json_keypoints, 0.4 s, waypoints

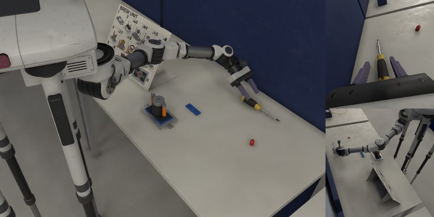R 924 76 60, 31 -76 -57, -93 -37 0, 56. Base. Camera 164 -881 988, 24 71 -66, 95 -33 0
{"arm": {"points": [887.2, 167.0, 128.8, 959.4, 89.9, 60.3, 888.7, 61.4, 60.2]}, "base": [0.0, 0.0, 0.000]}

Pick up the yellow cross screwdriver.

{"arm": {"points": [886.9, 165.4, 107.4, 959.1, 88.4, 38.8, 888.4, 59.9, 38.7]}, "base": [-0.2, -0.1, 0.000]}
